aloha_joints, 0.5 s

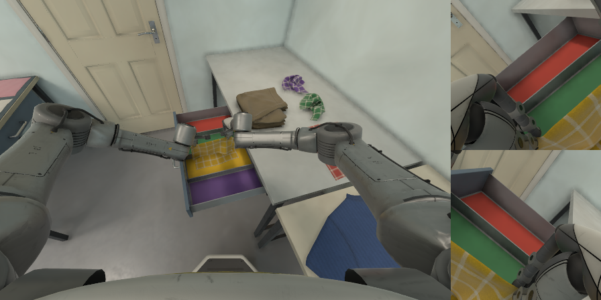R joints 62 26 -88 72 28 -40 71, 754 -12 804, 7 2 -100, 93 35 7, 0, tips 17 40 135, 24 53 135, 7 59 136, -11 51 131. L joints 68 41 -106 92 22 -57 114, 703 161 801, 6 2 -100, -98 -18 -6, 0, tips 18 -45 134, 27 -55 136, 6 -54 135, -11 -51 132. Torso joints 779. Base. Head 0 52. Camera 133 1 1470, 62 0 -79, 0 -100 0
[1.184, 0.718, -1.846, 1.597, 0.386, -0.997, 1.987, 0.00, 0.018, -0.045, 0.134, 0.027, -0.055, 0.136, 0.006, -0.054, 0.135, -0.011, -0.051, 0.132, 1.088, 0.452, -1.541, 1.258, 0.495, -0.694, 1.232, 0.00, 0.017, 0.040, 0.135, 0.024, 0.053, 0.135, 0.007, 0.059, 0.136, -0.011, 0.051, 0.131, 0.779, 0.000, 0.000, 0.000, -0.002, 0.900]

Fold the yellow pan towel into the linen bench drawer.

[1.178, 0.711, -1.844, 1.576, 0.383, -0.984, 1.982, 0.00, 0.021, -0.075, 0.119, 0.021, -0.036, 0.127, 0.006, -0.044, 0.130, -0.011, -0.051, 0.132, 1.084, 0.439, -1.542, 1.227, 0.494, -0.677, 1.224, 0.00, 0.021, 0.074, 0.119, 0.020, 0.035, 0.126, 0.006, 0.047, 0.130, -0.011, 0.051, 0.131, 0.779, 0.000, 0.000, 0.000, -0.002, 0.900]
